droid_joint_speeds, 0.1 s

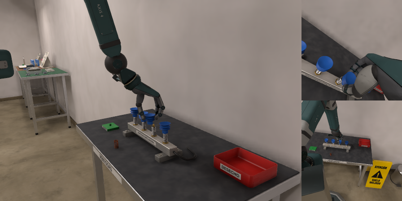R joints 35 54 112 -23 0, 504 -293 135, 0 0 -100, 82 -58 0, 31, tips 15 23 124, 21 69 125, 3 69 125. Torso joints 867. Base. Camera -180 -852 415, 76 61 -24, 62 -79 -4

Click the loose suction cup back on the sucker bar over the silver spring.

[-0.03, 0.04, -0.11, 0.07, 0.02, 0.83, 0.000, 0.000, 0.000, 0.000, 0.000, 0.000, 0.000, 0.000, 0.000, 0.001, 0.000, 0.000, 0.00]
